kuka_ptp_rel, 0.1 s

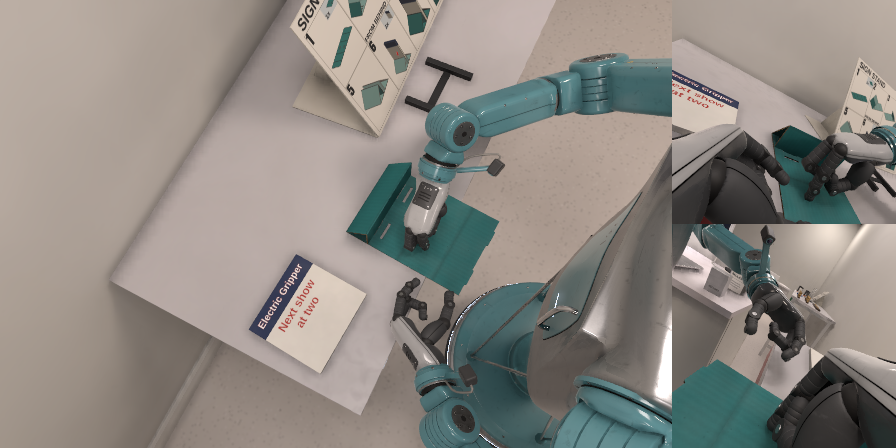R joints 43 22 -54 101 76 -65 -32, 374 33 15, -19 24 -95, 6 97 23, 0, tips 21 44 80, 17 47 124, 6 44 74. L joints -28 32 -7 132 70 -26 32, 321 110 51, 9 -95 -29, -98 -13 13, 27, tips 15 -18 125, 15 -76 125, 6 -43 74. Torso joints 266. Base. Camera 293 322 973, 24 -24 -94, -84 -53 -8

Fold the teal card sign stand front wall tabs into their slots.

R: PTP_REL {A1 0.07, A2 0.06, A3 0.04, A4 0.19, A5 0.01, A6 -0.07, A7 0.15}
L: PTP_REL {A1 -1.98, A2 0.47, A3 -0.76, A4 -0.64, A5 3.79, A6 1.80, A7 -3.03}
L: GRIP(26.8)
SET_torso({t1 -0.9})
